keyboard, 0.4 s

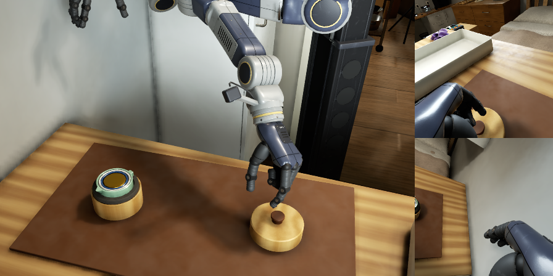R -248 367 985, 0 100 -7, -74 -5 -67, 96, tips 15 -12 123, 21 106 124, 4 106 125, -13 107 122, -28 104 102. L 110 569 595, -29 92 -27, -68 0 73, 27, tips 15 -17 124, 15 -76 125, 6 -44 75, -10 -40 66, -22 -39 59. Camera 676, 0 59 81, 100 0 0

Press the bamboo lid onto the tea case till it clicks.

L> d28 f16 s7 q2 x1
